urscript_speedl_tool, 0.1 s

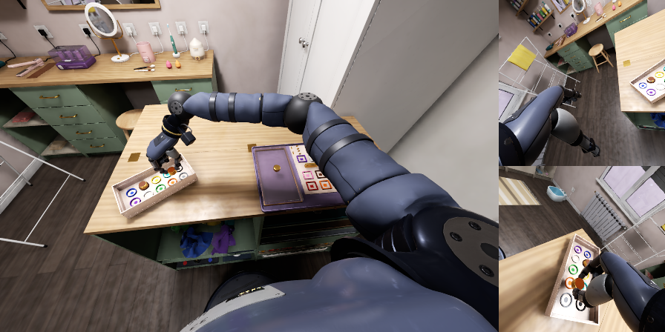R -261 448 344, 0 100 0, -89 0 -46, 11, tips 15 29 124, 15 64 125, 7 45 62, -10 43 56, -22 42 51. L -514 226 73, 0 100 0, 60 0 -80, 96, tips 15 12 123, 21 -106 124, 4 -106 125, -13 -107 122, -28 -104 102. Camera 536, 0 78 62, 100 0 0

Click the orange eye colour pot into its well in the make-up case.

speedl(in_tool([-0.002, 0.043, 0.029, 0.00, 0.00, 0.00]), a=5) # right
rq_move(255) # right
set_thumb([0.000, 0.000, 0.000]) # right
set_index([0.000, 0.000, 0.000]) # right
set_middle([0.000, 0.000, 0.000]) # right
set_ring([0.000, 0.000, 0.000]) # right
set_little([0.000, 0.000, 0.000]) # right
speedl(in_tool([0.000, 0.000, 0.000, 0.00, 0.00, 0.00]), a=5) # left
rq_move(0) # left
set_thumb([0.000, 0.000, 0.000]) # left
set_index([0.000, 0.000, 0.000]) # left
set_middle([0.000, 0.000, 0.000]) # left
set_ring([0.000, 0.000, 0.000]) # left
set_little([0.000, 0.000, 0.000]) # left
